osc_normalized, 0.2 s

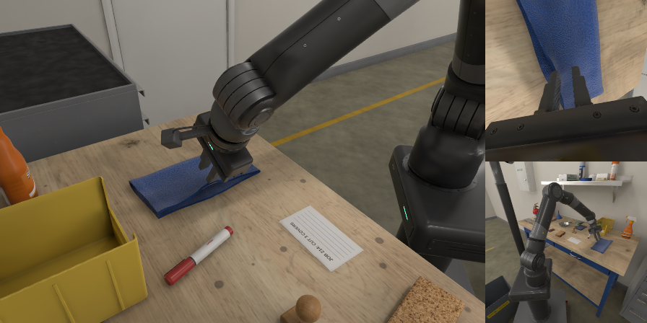R 574 283 950, 35 -33 -87, 64 -60 48, 20. Camera 425 784 1353, 13 -80 -59, -98 -18 2

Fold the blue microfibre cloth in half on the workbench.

[-0.034, -0.049, 0.231, 0.172, 0.185, 0.000, -0.09]
